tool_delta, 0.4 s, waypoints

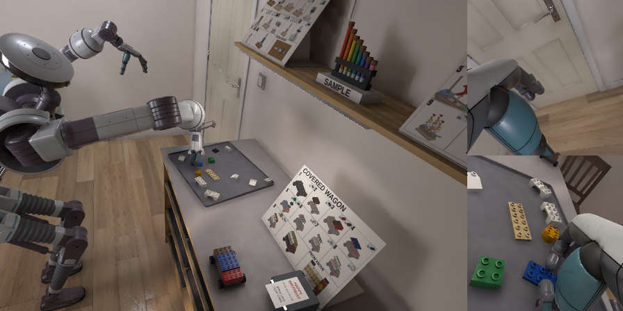R -104 854 1242, 1 100 -5, 2 -5 -100, 10, tips 24 37 133, 26 79 135, 9 55 93. L -548 537 1705, 0 100 0, -78 0 -62, 119, tips 21 14 152, 30 -130 154, 6 -130 154. Camera 866, 6 53 84, 99 -11 0

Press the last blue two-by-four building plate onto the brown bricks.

R500499504500500500499t500500500i500500500m500500500 L500500500
